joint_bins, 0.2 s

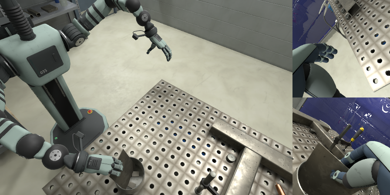R joints 92 25 98 45 34 -12 -89, 758 -123 128, 32 39 -87, 81 37 46, 0, tips 12 35 104, 17 44 105, 5 43 105, -11 42 102. L joints 152 53 40 90 64 -10 -49, 540 400 193, 0 0 -100, -98 -18 0, 81, tips 13 22 97, 18 -100 97, 4 -100 99, -11 -101 95. Torso joints 675. Camera 944 -214 716, -40 51 -76, 78 63 2

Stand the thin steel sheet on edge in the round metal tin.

133 118 121 107 134 114 125 0 129 128 128 128 128 128 128 128 128 128 128 128 128 128 128 128 128 128 128 255 128 128 128 128 128 128 128 128 128 128 128 128 128
